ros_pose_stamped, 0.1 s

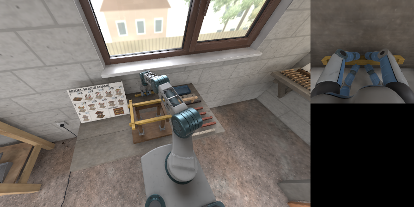R 778 53 35, 20 0 -98, 69 71 14, 25, tips 0 -22 157, 23 0 157, 0 22 157, -23 0 157. Base. Head -14 52. Camera 13 144 826, 60 -15 -78, -25 -97 0
pose: {position: {x: 0.7777, y: 0.0533, z: 0.0350}, orientation: {x: 0.379, y: 0.920, z: 0.038, w: 0.092}}
gripper: {position: 0.0255}
thumb: {thumb_x: 0.0000, thumb_y: -0.0222, thumb_z: 0.1573}
index: {index_x: 0.0234, index_y: 0.0000, index_z: 0.1568}
middle: {middle_x: 0.0000, middle_y: 0.0222, middle_z: 0.1570}
ring: {ring_x: -0.0231, ring_y: 0.0000, ring_z: 0.1572}
base: {forward: 0.0000, left: 0.0000, turn_left: 0.000}
head: {pan: -0.251, tilt: 0.902}

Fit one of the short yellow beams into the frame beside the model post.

pose: {position: {x: 0.7733, y: 0.0533, z: 0.0448}, orientation: {x: 0.379, y: 0.920, z: 0.037, w: 0.091}}
gripper: {position: 0.0109}
thumb: {thumb_x: 0.0000, thumb_y: -0.0142, thumb_z: 0.1538}
index: {index_x: 0.0129, index_y: 0.0000, index_z: 0.1521}
middle: {middle_x: 0.0000, middle_y: 0.0114, middle_z: 0.1523}
ring: {ring_x: -0.0115, ring_y: 0.0000, ring_z: 0.1522}
base: {forward: 0.0001, left: 0.0000, turn_left: 0.000}
head: {pan: -0.253, tilt: 0.901}
